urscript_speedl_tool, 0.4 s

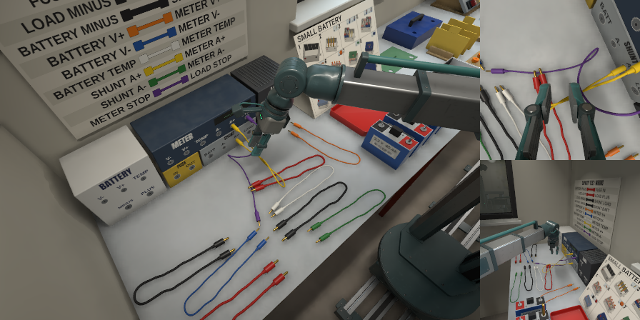R 8 561 471, -37 93 -8, -22 0 97, 23. Base. Camera 700, -5 80 60, 100 6 0

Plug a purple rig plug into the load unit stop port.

speedl(in_tool([0.018, -0.096, 0.065, 0.40, 0.00, -1.00]), a=5)
rq_move(194)
set_base([0.000, 0.000, 0.000])
